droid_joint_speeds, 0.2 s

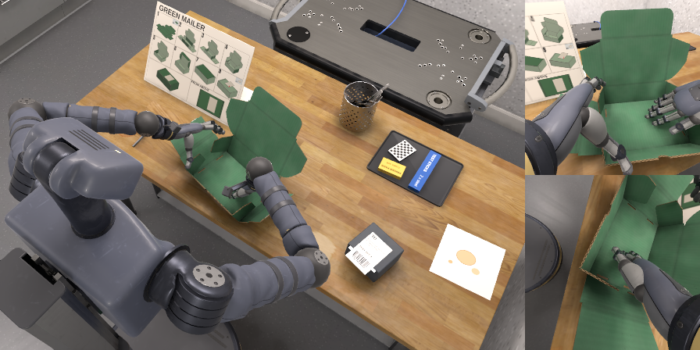R joints 51 22 -72 90 55 -78 -7, 467 -49 783, -14 -40 -91, 33 84 -42, 31, tips 56 104 74, 27 141 100, 5 158 96, -18 145 98, -40 121 88. L joints 47 61 -74 111 44 -31 75, 510 166 862, 0 -56 -83, -100 -1 1, 96, tips 15 37 106, 21 -130 107, 4 -131 108, -12 -130 104, -31 -125 83. Torso joints 708. Base. Camera -102 -491 2063, 45 32 -83, 59 -81 0

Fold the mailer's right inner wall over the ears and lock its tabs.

[0.00, 0.00, 0.00, 0.01, 0.00, 0.00, 0.00, 0.71, 0.000, 0.000, 0.000, 0.000, 0.000, 0.000, 0.002, -0.011, 0.013, 0.000, 0.000, 0.000, 0.000, 0.000, 0.000, 0.19, -0.18, -0.24, -0.44, 0.56, 0.17, -0.54, 0.00, 0.000, 0.000, 0.000, 0.000, 0.000, 0.000, 0.000, 0.000, 0.000, 0.000, 0.000, 0.000, 0.000, 0.000, 0.000, 0.000, 0.000, 0.000, 0.00]
